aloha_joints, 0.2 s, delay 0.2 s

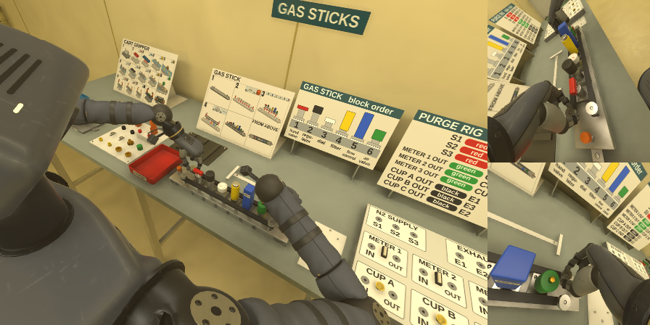R joints 52 42 -59 121 30 -98 75, 514 -173 907, 1 1 -100, 96 -26 0, 8, tips 14 30 124, 16 62 125, 7 44 64, -10 41 57, -22 41 52. L joints 80 57 -89 102 102 -51 -33, 512 181 907, 0 0 -100, -32 95 0, 6, tips 21 -32 124, 16 -62 125, 7 -45 63, -9 -41 57, -22 -41 51. Torso joints 675. Base. Camera 32 -277 1520, 67 34 -66, 52 -85 8
[1.390, 0.993, -1.556, 1.784, 1.784, -0.894, -0.579, 0.07, 0.021, -0.032, 0.124, 0.016, -0.062, 0.125, 0.007, -0.045, 0.063, -0.009, -0.041, 0.057, -0.022, -0.041, 0.051, 0.904, 0.730, -1.034, 2.105, 0.522, -1.716, 1.311, 0.08, 0.014, 0.030, 0.124, 0.016, 0.062, 0.125, 0.007, 0.044, 0.064, -0.010, 0.041, 0.057, -0.022, 0.041, 0.052, 0.675, 0.000, 0.000, 0.000]

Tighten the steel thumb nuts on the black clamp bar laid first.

[1.384, 0.986, -1.546, 1.759, 1.816, -0.915, -0.643, 0.00, 0.014, -0.057, 0.114, 0.020, -0.034, 0.112, 0.007, -0.045, 0.063, -0.011, -0.043, 0.056, -0.021, -0.041, 0.051, 0.908, 0.715, -1.037, 2.097, 0.517, -1.746, 1.329, 0.00, 0.018, 0.048, 0.119, 0.018, 0.046, 0.119, 0.007, 0.045, 0.063, -0.011, 0.043, 0.056, -0.022, 0.042, 0.050, 0.675, 0.000, 0.000, 0.000]
